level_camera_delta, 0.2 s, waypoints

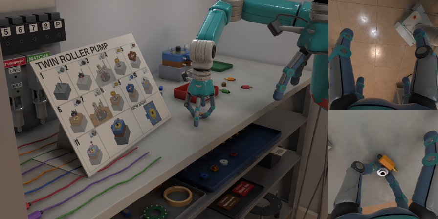R 120 472 1126, 0 100 0, 97 0 -22, 17, tips 0 -16 122, 86 0 115, 0 14 121, -86 0 116. L 274 218 630, 0 100 0, -19 0 98, 126, tips 0 73 123, 73 0 123, 0 -73 123, -73 0 123. Base. Camera 484, 0 37 93, 100 -1 0

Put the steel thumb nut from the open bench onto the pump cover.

R500485500500502500485t500502499i497500501m500496499r502500501 L500500500500500500500 B499500500
